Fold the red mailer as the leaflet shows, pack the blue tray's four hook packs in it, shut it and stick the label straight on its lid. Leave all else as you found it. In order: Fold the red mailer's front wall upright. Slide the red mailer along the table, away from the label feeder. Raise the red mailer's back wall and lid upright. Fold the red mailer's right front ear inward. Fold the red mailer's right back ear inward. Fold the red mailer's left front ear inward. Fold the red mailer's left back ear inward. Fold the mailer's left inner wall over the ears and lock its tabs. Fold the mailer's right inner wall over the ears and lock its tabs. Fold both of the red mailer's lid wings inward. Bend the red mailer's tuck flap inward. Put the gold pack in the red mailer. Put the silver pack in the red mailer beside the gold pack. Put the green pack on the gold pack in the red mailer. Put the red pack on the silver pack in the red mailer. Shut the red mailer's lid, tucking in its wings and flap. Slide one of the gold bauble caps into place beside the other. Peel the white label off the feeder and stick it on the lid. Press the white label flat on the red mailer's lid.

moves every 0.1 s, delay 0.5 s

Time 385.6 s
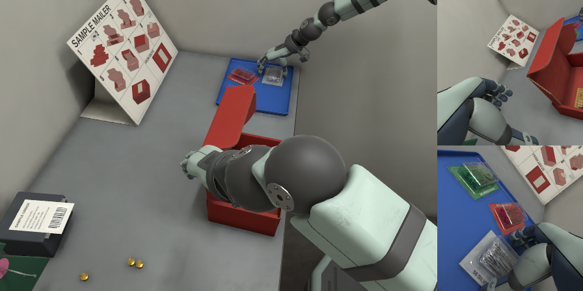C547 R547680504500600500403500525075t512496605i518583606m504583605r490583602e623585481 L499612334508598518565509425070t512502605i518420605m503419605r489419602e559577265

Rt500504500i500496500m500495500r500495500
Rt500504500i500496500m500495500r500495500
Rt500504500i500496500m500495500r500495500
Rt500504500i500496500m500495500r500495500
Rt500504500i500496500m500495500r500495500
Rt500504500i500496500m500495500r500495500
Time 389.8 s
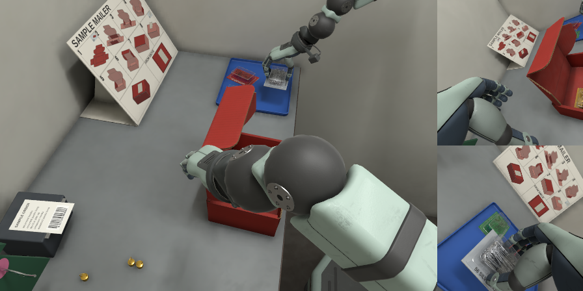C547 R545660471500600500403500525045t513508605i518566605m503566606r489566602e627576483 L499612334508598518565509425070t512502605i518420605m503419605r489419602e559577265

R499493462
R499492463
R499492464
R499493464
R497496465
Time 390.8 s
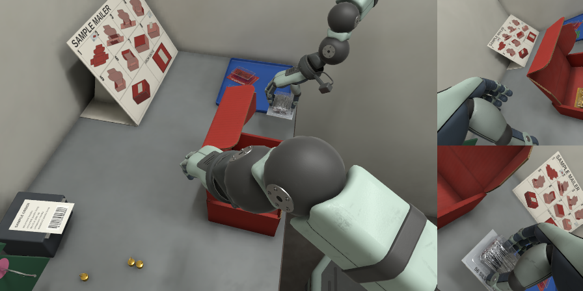C547 R543655431500600500403500525045t513508605i518566605m503566606r489566602e601570471 L499612333508598518565509425070t512502605i518420605m503419605r489419602e559577265

R491499466e478504468
R489499467
R483502474
R478504479
R477506483
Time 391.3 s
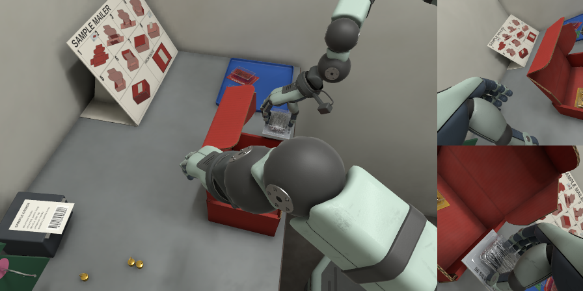C547 R537654412500600500403500525045t513508605i518566605m503566606r490566602e584568453 L498612333508598518565509425070t512502605i518420605m503419605r489419602e560577265

R478506485
R487514492
R495522498
R499526501
R499527502e499521498
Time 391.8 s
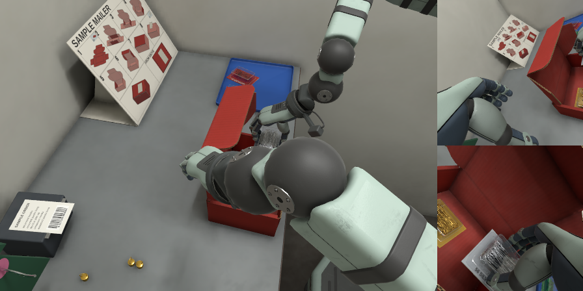C547 R528655397501600500403501525045t513508604i518566605m503566606r490566602e575571439 L499612333508598518565509425070t512502605i518420605m503419605r489419602e559578265

R498527502
R498526502
R499521500
R500514500
R501512501
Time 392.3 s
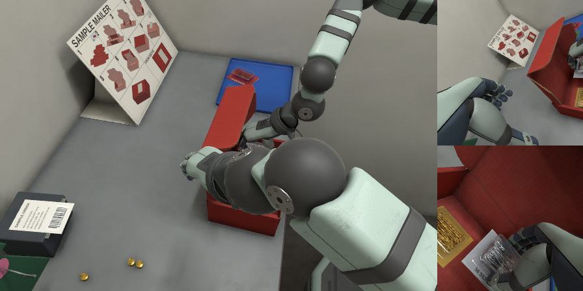C547 R522666394501600500403501525045t513508604i518566605m503566606r490566602e573579434 L499612333508598518565509425070t512502605i518420605m503419605r489419602e559577265

R501510501
R501506501
Rt501516499i500492499r499498500
hold
hold
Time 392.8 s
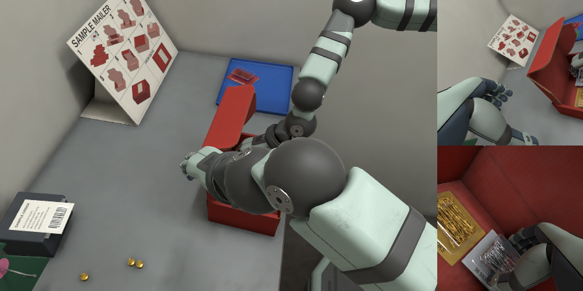C547 R521677394501600500403500525045t513508604i518566605m503566606r490566602e573586432 L498612333508598518565509425070t512502605i518420605m503419605r489419602e559577265

Rt502527495i500486498m500491498r500497500
Rt504540487i499478494m500487496r501495500
Rt501521496i500489498m500493498r500497500
Rt500499500i500501500m501500500r500501500
Rt499498500m500501500
Ri500501500m500501500
Rr500501500
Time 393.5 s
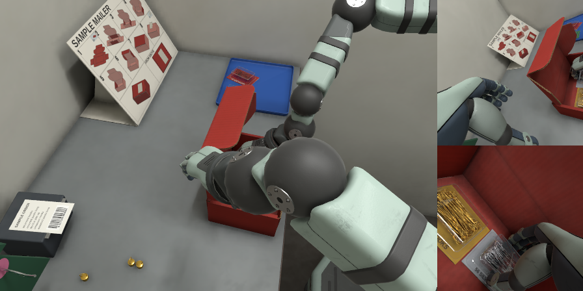C547 R521680394500600500403500525044t513509605i518566605m503566606r489566602e573587432 L499612333508598518565509425070t512502605i518420605m503419605r489419602e559577265

hold
Rt500497500i500504500m500504500r500504500
Rt500493500i500510500m500511500r500509500
Rt500489500i500513500m500513500r500512500
Rt500493500i500509500r500510500
Rt500498500m500504500
hold
R503493501
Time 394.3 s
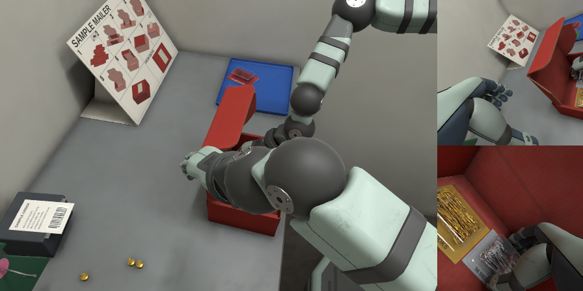C547 R521680394500600500403500525054t513504605i518571606m503571606r489571602e573587432 L499612333508598518565509425070t512502605i518420605m503419605r489419602e559577265

R505482500
R505473500
R505470499e501485506
R510470502
R517472507
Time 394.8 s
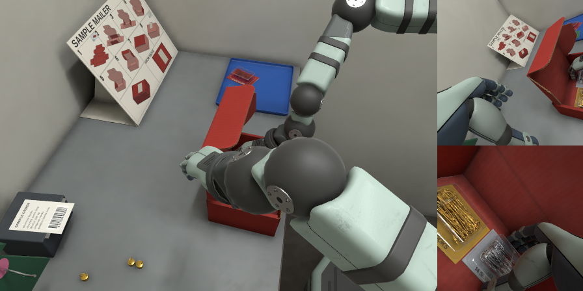C547 R521679394500600500403500525069t513498605i518580606m503580606r489580602e573586432 L498612333508598518565509425070t512502605i518420605m503419605r489419602e559577265

R523473510m500501500r500501500
R526475512
R521482510
R511492505
R503498501
